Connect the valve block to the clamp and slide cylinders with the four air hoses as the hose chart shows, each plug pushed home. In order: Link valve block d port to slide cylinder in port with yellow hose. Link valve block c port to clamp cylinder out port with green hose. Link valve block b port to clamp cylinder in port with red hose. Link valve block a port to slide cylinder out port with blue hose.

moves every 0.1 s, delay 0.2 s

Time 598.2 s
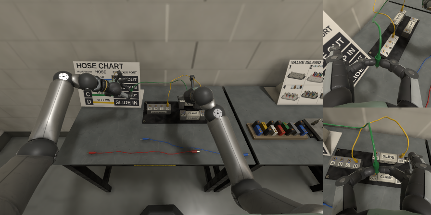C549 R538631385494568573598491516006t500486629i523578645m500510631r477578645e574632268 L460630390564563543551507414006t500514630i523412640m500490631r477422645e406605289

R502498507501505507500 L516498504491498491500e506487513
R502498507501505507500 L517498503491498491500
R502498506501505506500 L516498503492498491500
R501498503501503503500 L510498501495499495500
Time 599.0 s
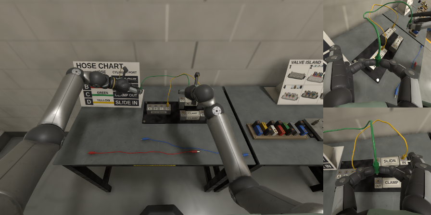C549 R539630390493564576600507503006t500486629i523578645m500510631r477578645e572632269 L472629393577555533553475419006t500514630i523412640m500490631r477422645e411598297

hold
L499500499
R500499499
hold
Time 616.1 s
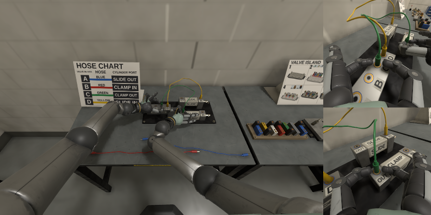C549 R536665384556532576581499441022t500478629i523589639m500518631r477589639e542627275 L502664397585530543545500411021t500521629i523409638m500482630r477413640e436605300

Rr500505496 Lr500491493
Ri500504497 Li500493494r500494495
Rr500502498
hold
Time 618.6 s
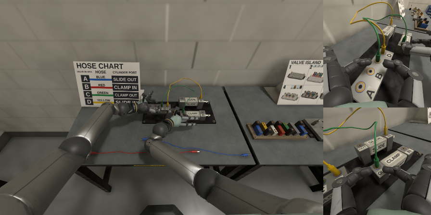C549 R533663380555533577581501441021t500479629i523602629m500519630r477602629e542628273 L497661395585530544545502411024t500522629i523400631m500480631r477397629e430611294

R498486489499491508500 L491492491512502507500
R498484488499489508500m500501501 L489491490513502509500
R498484486498488506500r500502498 L489491491512501510500
R498485485497487503500 L490491491512501510500
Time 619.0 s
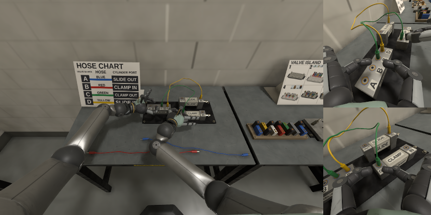C549 R531657376540540582587512452020t500480629i523602629m500518631r477601631e551634265 L493658392583531546541522411022t500521629i523400631m500481631r477398630e424616288

R498488485496486500500 L489491490512501510500
R499489486495485498500 L488492490511500511500
R500491486494486496500t500501499 L488493489511500511500
R500492486495487495500 L487493489511499511500
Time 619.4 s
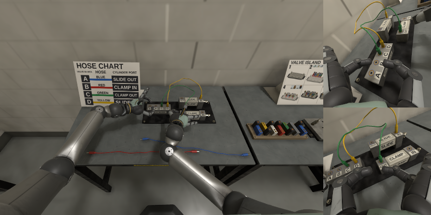C549 R529652370521546586595513470020t500480630i523602629m500518631r477601631e564637258 L487655388578536551534544417022t500521629i523400631m500481631r477398630e417620279

R500495486495487494500 L486493489510499512500
R501496487494487493500 L486492488509499512500
R501497487494487492500e523496499 L486494488509498512500
R501498487495488492500 L486496488509497513500
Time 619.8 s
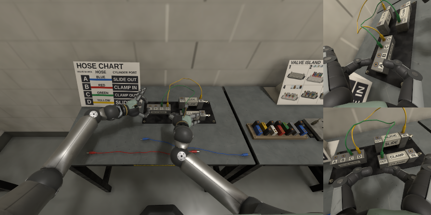C549 R529649365508552585599502489019t500481629i523602629m500518631r477601631e575637254 L481652384571541558525562426022t500521629i523400631m500481631r477398630e409622271

R502499487495489492500 L486496487508497513500
R502500487494489491500 L484495486507497513500
R503500487494488490500 L483495486506496513500
R503500487494488491500 L483495486506496513500
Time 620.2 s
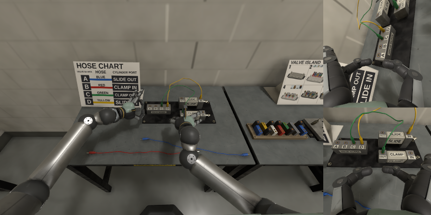C549 R529649359500559581599489508019t500481629i523602629m500518631r477601631e584635253 L474650379559546566514575435022t500521629i523400631m500481631r477398630e402623263

R504501486494489491500 L483495485505496514500
R505501487495490490500 L483496485504495513500
R505501487495490490500 L483498485503495513500
R505501486494490490500 L483500484502494513500
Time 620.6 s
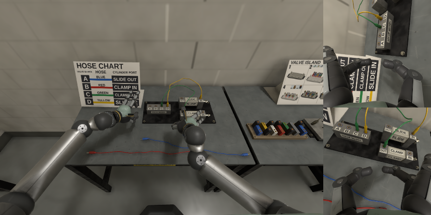C549 R530650354496566575594476526019t500481629i523602629m500518631r477601631e591633252 L466648373545551573502581442022t500521629i523400631m500481631r477398630e396622255

R505502486494490490500 L482499483501493513500
R505502487494490490500 L481499482499493513500
R505503487494490490500 L480500482498493512500
R505503487494490489500 L479501483497493511500
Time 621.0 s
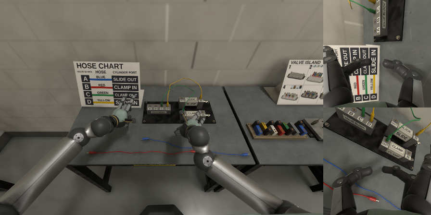C549 R532651348496573568584465542019t500481629i523602629m500518631r477601631e596631252 L457649366527557578491582443022t500521629i523400631m500481631r477398630e391620248

R505503488494490489500 L479502483496493511500
R505503489494490490500 L479502483495492510500
R505503489493491490500 L479504482493492509500
R505502489493491489500 L480506482492493509500
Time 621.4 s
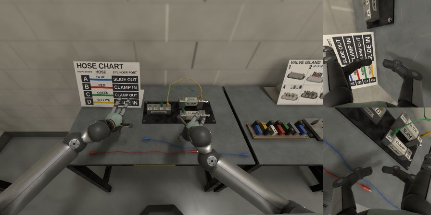C549 R535653343498579561569457558019t500481629i523602629m500518631r477601631e599630252 L447650359509564576484576437022t500521629i523400631m500481631r477398630e387618245

R506503489493491489500 L481507482491493508500
R505505489493491490500 L481507482491493507500
R505505490493491490500 L480508482490493507500
R505506490492491490500 L479509483490493506500
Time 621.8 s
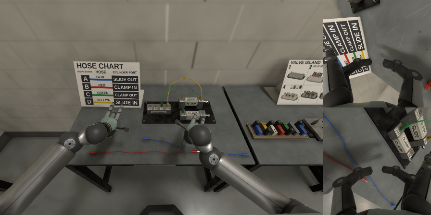C549 R537655339503584554554453570019t500481629i523602629m500518631r477601631e600629253 L439652352494572569483567428022t500521629i523400631m500481631r477398630e389620242

R506507490492492490500 L480510483489493505500
R505508491492492490500 L481510482488494505500
R506509491491492489500 L482511480488494505500
R506509491490493490500 L481511481488494505500
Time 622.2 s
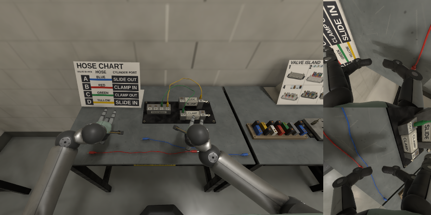C549 R540658334511589544535455582019t500481629i523602629m500518631r477601631e600629254 L428657343480581555485553416022t500521629i523400631m500481631r477398630e409633238

R506509491490494490500 L481512481487494505500
R505510490490494490500 L481512481487494504500
R505511491490494491500 L481512482487495503500
R505511492490494491500 L482512482488495503500
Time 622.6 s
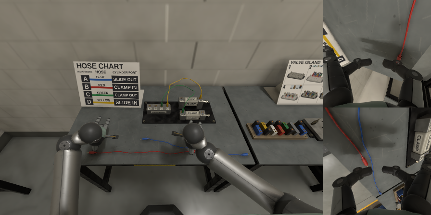C549 R542663331522592532519464591019t500481629i523602629m500518631r477601631e598629257 L419662334470588537490535407022t500521629i523400631m500481631r477398630e431639236

R506511493490495491500 L483511484489495503500
R506510493490496492500 L484510487490496503500
R504509494492497494500 L487508489491496502500
R503507495494498495500 L489506490493497501500
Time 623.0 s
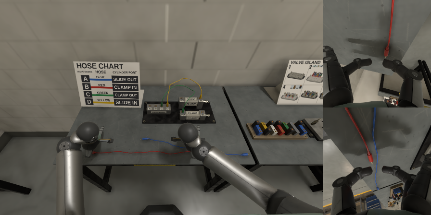C549 R545667328531593521508475597019t500481629i523602629m500518631r477601631e595630259 L412667328465592520495520402022t500521629i523400631m500481631r477398630e437640238

R503504496496498497500 L494504494496498501500
L498501497
hold
hold
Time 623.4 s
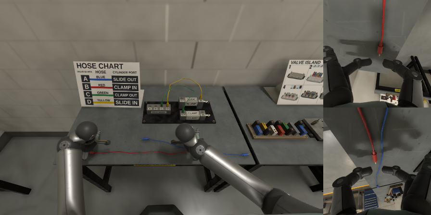C549 R546671325537592513502485599019t500481629i523602629m500518631r477601631e593630260 L407670323463592509499509400022t500521629i523400631m500481631r477398630e438640239

hold
hold
R500500500
L500500500
R500500500
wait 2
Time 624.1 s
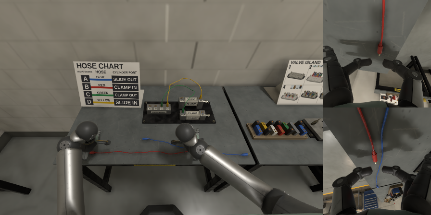C549 R546671326537592513502485599019t500481629i523602629m500518631r477601631e593630260 L407671324463592509499509400022t500521629i523400631m500481631r477398630e437640239

R499503500 L500504499i500497498
R499507500499500500500 L500508498t500499499i500498498m500503499
R500508500 L500509497t500496498i500501500m500508497r500503503
R500507501499500500500 L500508498t500499499i500499499m500502499r500500499
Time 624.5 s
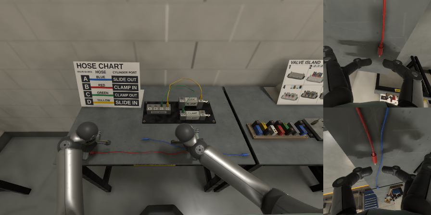C549 R546672326537592513502485599019t500481629i523602629m500518631r477601631e592630260 L407672324463592509499509400022t500521629i523399631m500481631r477398630e436639239

R500506500 L500507498t500499501m500499501r500499499
R500505499 L501506499
R501506498499500500500 L501506499500499500500t500500501
R501506498 L501506499
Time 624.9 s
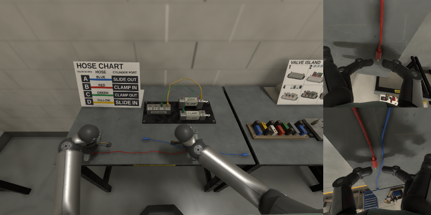C549 R546676326537592512502486599019t500481629i523602629m500518631r477601631e591631259 L407676323462592509499509400018t500519628i523398629m500484630r477398630e433639237

R500505499 L500505499
R500503499 L500503500
R501502499 L501501500
hold
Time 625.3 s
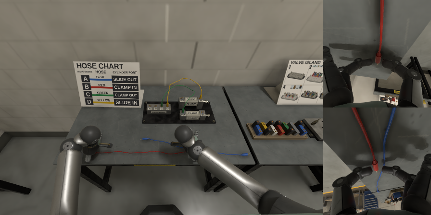C549 R546678326538592511502487599019t500481629i523602629m500518631r477601631e590632259 L407678323462592508500509400019t500519629i523398629m500483631r477397629e430639237

hold
R500499499
hold
R500500499 L500500498
R500501499 L500501498e502500502
R500501498 L500501498
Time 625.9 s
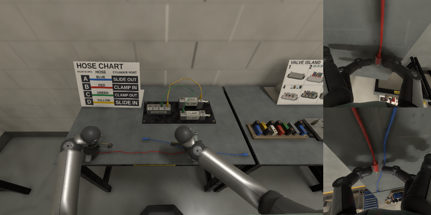C549 R546679326537592511502487599019t500481629i523602629m500518631r477601631e590632258 L408679323462592508500509400019t500519629i523398629m500483631r477397629e430639237

R500501498 L501501498
R501502499 L501502498
R501502499 L500502499
R500501499 L500501499
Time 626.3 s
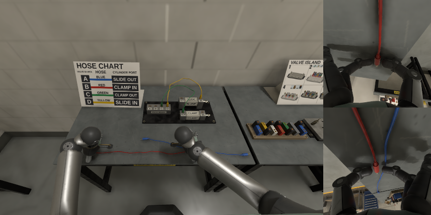C549 R546679326537592511502487599019t500481629i523602629m500518631r477601631e590632258 L408679323462592508500509400019t500519629i523398629m500483631r477397629e430639237

R500501499 L500501499
hold
R500501500t500499501
hold
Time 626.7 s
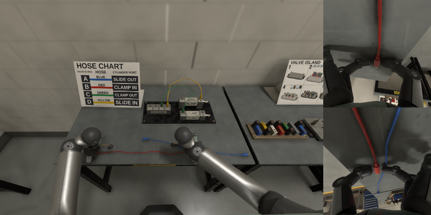C549 R546680326538592511502487599019t500481628i523602629m500518631r477601631e590632258 L408680323462592508500509400019t500519629i523398629m500483631r477397629e429639237

R500501500500500500500
Lt500501501
Rt500499502
Rt500500502m500498500r500502498 Lt500499501m500502500
Rt500504501m500495500 Lt500495501m500505500
Lt500495500m500505500
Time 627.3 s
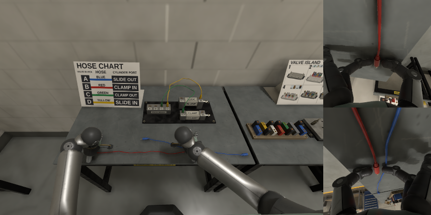C549 R546680326537592510502488599019t500481628i523602629m500518631r477601631e590632258 L408680323462592508500509400018t500519629i523398629m500483631r477397629e429639237

Rm500495500r500502498 Lm500505500
Rt500503501m500495500 Lt500497500m500505500
Rm500495500 Lt500502500m500501499
Rt500498500m500499499 Lt500500499i500501501m500503498r500502502
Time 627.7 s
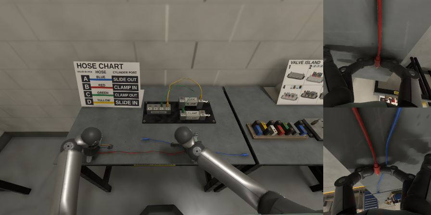C549 R546680326537592510502488599010t500485628i523602629m500513631r477600631e590632258 L408681323462592508500509400009t500515629i523398629m500488631r477397629e429639237

Rt500500499i500498502m500497497r500501499 L500500499t500499499i500506505m500505497r500506505
Rt500501499i500494505m500495497r500498502 Lt500498499m500504498
Rm500496498r500495504 Lt500497499i500506505m500504498r500506505
R500500499t500502500i500494505m500496499r500494504 Li500506505m500504498r500506505
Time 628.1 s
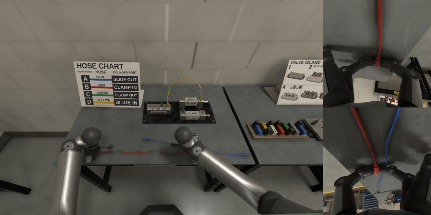C549 R546680326537592510502488599008t500485628i523602630m500511630r477600632e590632258 L408681323462592508500509400008t500515628i523400632m500489630r477400632e429639237

Ri500494505r500495504 Li500506505r500506505
Ri500494505r500494504 Li500506505r500506504
Rt500503499m500495498r500493504 Lr500503502
Ri500497502r500496502
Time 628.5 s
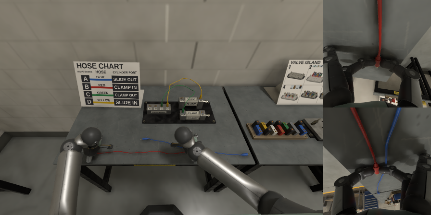C549 R546680326537592510502488599007t500485628i523595636m500510630r477594636e590632258 L408681323463592509500509400007t500515628i523404635m500489630r477407637e429639237

Rr500496502 Lt500497499r500503502
Rr500495503
hold
R500498499i500496502r500495502 L500498499
R500495499 L500495499
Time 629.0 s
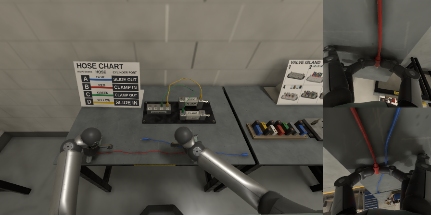C549 R546680326537592511502488599007t500485628i523593637m500510630r477588640e590632258 L408680323463592509500509400007t500515628i523404635m500489630r477410639e429639236

R500492499t500502499i500496503m500496498r500499500 L501493499
R500491499502500500500t500501500i500496502m500498499r500504498 L503491499m500504499
R500490500503500500500i500498501r500506497 L504490500t500498499i500499499m500503499r500499499
R500490500503500500500i500502498r500506497 L504490500i500498498r500497498
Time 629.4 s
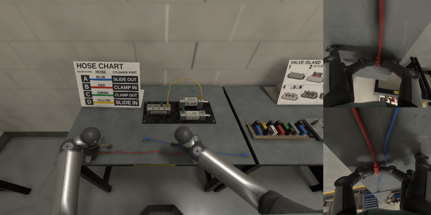C549 R546679326537592511502488599007t500485628i523589639m500510630r477582643e590632258 L408679323462592508500509400007t500514628i523408638m500489630r477412641e431639237

Rt500502499i500503498m500497499r500505497 L503493500i500497498m500503499
R500498499 Li500500499r500498499
Li500501501r500498499
Li500501500r500498498
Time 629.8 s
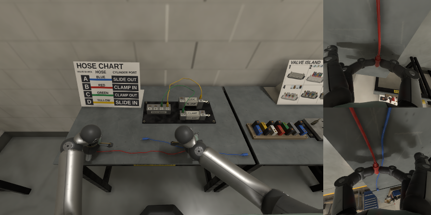C549 R546675326537592514502484599008t500485629i523589639m500510631r477588640e592631259 L409675323463592508500509400007t500514628i523407637m500489631r477410639e434639238

Rt500503499i500501499r500502499 Li500502501m500504498r500496497
Rt500505498m500493497r500501500e494504494 Lt500496498i500501500m500507496
R500499500t500507496i500497502m500489494r500497502e488508488 Lt500494497i500505503m500511494r500498498
Rt500507496i500494504r500493504e485509486 Li500507504m500511494r500501500
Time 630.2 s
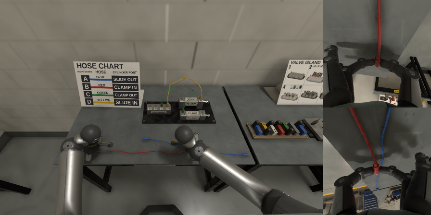C549 R546675326537592514502484599007t500485628i523590639m500510631r477590638e592631259 L409675323462592508500509400007t500514628i523408638m500489631r477409639e434639238

Rt500508496i500493504m500488493r500493504e484508487 Lt500493496m500511494
Ri500493504r500493504e484508488 Li500507504r500501500
Ri500495503r500493503e482508489 Li500507503
Ri500495502r500494503e481507490 Li500506503
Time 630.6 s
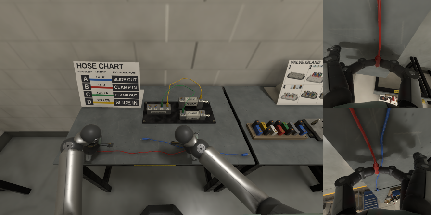C549 R546675326537592514502484599007t500486628i523586641m500510631r477586641e587634253 L409675323462592508500509400007t500514629i523413640m500490631r477412640e434639238

Re480506491
Re479505492
Re477505494
Re477504495
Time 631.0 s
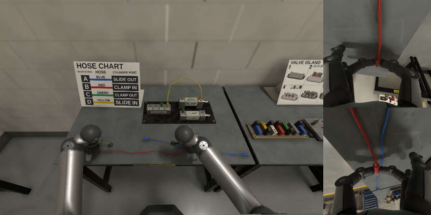C549 R546675326537592514502484599006t500486629i523580644m500510631r477579644e579637249 L409675323462592508500509400007t500514628i523421644m500490631r477416643e434639238

R500496500502500501500e485502496 L502496501503500500500
R501491502506501503500 L505490503507500500500
R502488503508502504500 L506487504510501499500
R503487505509502504500 L507486505511502499500
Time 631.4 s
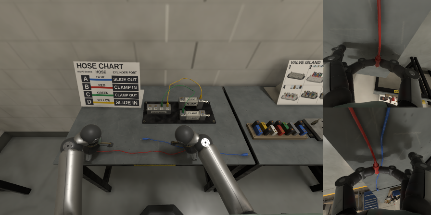C549 R546675327537592515502483598006t500486629i523578644m500510631r477578645e570639245 L410675323462592510500511401007t500514628i523422645m500490631r477416643e434639237

R503486506509502504500 L508486506511502499500
R503487506508503504500 L508486507511502498500
R503488507508503505500 L508487507511502498500
R503488507509503505500e508499498 L508487508510502498500
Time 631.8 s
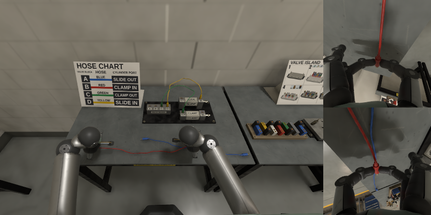C549 R547669329532591526506470595006t500486629i523578644m500510631r477578645e574639244 L412669326464590525498526403007t500514628i523422645m500490631r477416643e429639233

R503487506509503505500 L508487508509503497500
R503487507508503505500 L509487509509504497500
R503487508508503505500 L510488508509504497500
R503487508509503505500 L510488509509505496500
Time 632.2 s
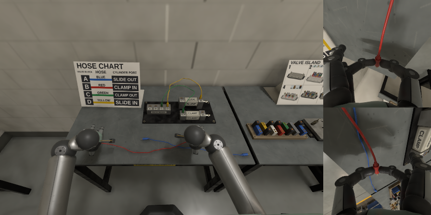C549 R548664333526589536513459590006t500486629i523578644m500510631r477578645e578638243 L416664331468586539496540409007t500514628i523422645m500490631r477416643e422638230

R503487508509503505500 L510487509508505495500
R503487508508503505500 L510487509507505495500t500492495i500501500m500512493r500495497
R504487509508504506500 L511487510507505495500t500493496m500511494
R504488509508504507500 L511487510506505495500e481491505
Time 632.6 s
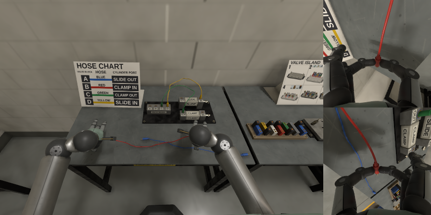C549 R549658337522586546521449584006t500486629i523578644m500510631r477578645e584637243 L420658335475582552493552415006t500514628i523422645m500490631r477416643e411634229

R503487510508503506500 L511487510506505494500e491496506
R503486511508503506500 L511487510505505494500
R504486511508504507500 L512487511505504493500
R505485512508504507500 L514486513505504492500
